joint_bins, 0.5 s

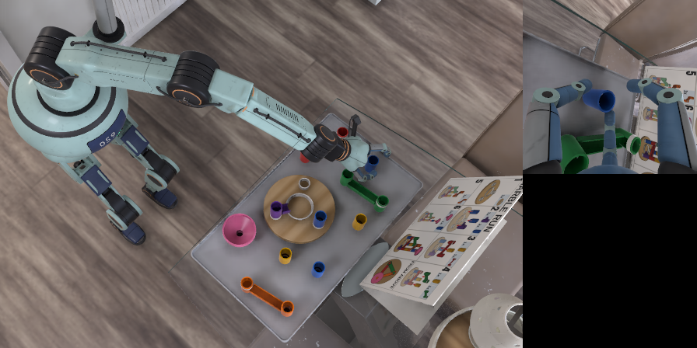R joints -22 64 53 55 21 -15, 712 388 830, 47 55 -69, 88 -31 36, 57, tips 0 -37 146, 31 18 146, -32 19 147. Torso joints 252. Camera 863 -337 2277, -24 31 -92, 79 61 1

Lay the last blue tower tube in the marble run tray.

139 72 207 199 117 58 104 128 128 128 128 128 128 128 128 128 128
